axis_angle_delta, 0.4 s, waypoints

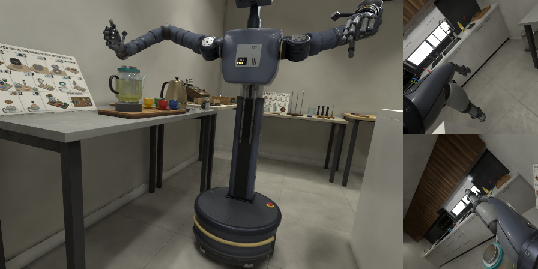R 391 -547 1169, 36 93 8, 90 -37 22, 0, tips 64 96 80, 23 80 105, 5 84 111, -13 79 106, -32 68 91. L 401 381 1106, 24 -9 -97, -91 33 -26, 96, tips 15 12 123, 24 -106 124, 7 -106 126, -10 -40 66, -21 -39 60. Base. Camera 1284 223 931, -92 -35 -19, -37 93 7

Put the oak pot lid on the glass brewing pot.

right position: -0.3 -0.1 0.1; rotation: 0.14 -0.99 -0.03 0.1; thumb: 0.0 0.0 0.0; index: 0.0 0.0 0.0; middle: 0.0 0.0 0.0; ring: 0.0 -0.1 0.0; little: 0.0 0.0 0.0
left position: -0.1 -0.1 0.1; rotation: 0.33 -0.94 0.02 0.1; thumb: 0.0 0.0 0.0; index: 0.0 0.0 0.0; middle: 0.0 0.0 0.0; ring: 0.0 0.0 0.0; little: 0.0 0.0 0.0
base: 0.0 0.0 -7.1
